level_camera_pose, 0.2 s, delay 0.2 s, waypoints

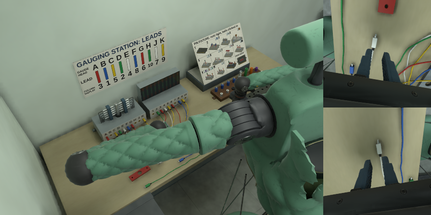R 394 1255 1173, -1 100 0, 60 1 -80, 22. L -77 1256 868, 0 100 0, -51 0 86, 22. Base. Camera 1332, -4 72 70, 100 5 0
R598814543499600500560501420022 L481814467500600500449500586022 B500500500

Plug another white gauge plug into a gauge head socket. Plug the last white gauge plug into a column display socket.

R600815543500600500556500417022 L481815466500600500445500584022
